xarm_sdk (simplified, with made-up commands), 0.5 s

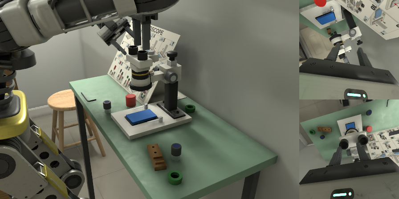R 371 -117 276, 1 0 -100, -8 100 0, 44. L 393 48 228, 32 -84 -44, 81 1 58, 54. Base. Camera 78 -847 484, 36 82 -44, 92 -40 -1
right.set_servo_cartesian([371.0, -117.3, 276.4, -179.9, 0.3, -175.6])
right.set_gripper_position(343)
left.set_servo_cartesian([393.3, 47.7, 228.1, 127.2, 43.3, 48.4])
left.set_gripper_position(415)
base.move(0.0, 0.0, 0.0)

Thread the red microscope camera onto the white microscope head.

right.set_servo_cartesian([374.7, -192.0, 279.3, -179.8, 0.0, -178.6])
left.set_servo_cartesian([386.0, 43.8, 215.0, 134.9, 31.9, 40.2])
base.move(-0.2, 0.0, 0.0)
